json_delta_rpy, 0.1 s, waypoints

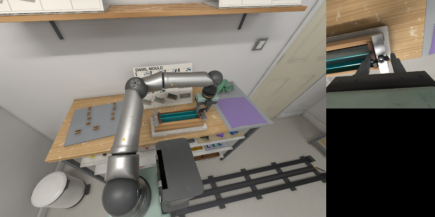R -399 -351 988, 0 0 -100, -99 11 0, 50. Base. Head -100 48. Camera -81 72 1526, -12 -66 -74, -98 17 0

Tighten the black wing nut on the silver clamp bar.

{"arm": {"position": {"x": -0.1, "y": 0.0, "z": 0.4}, "rotation": {"roll": -0.5, "pitch": 0.2, "yaw": 25.0}}, "base": {"forward": -0.7, "left": 0.0, "turn_left": 0.0}, "head": {"pan": 0.1, "tilt": 0.0}}
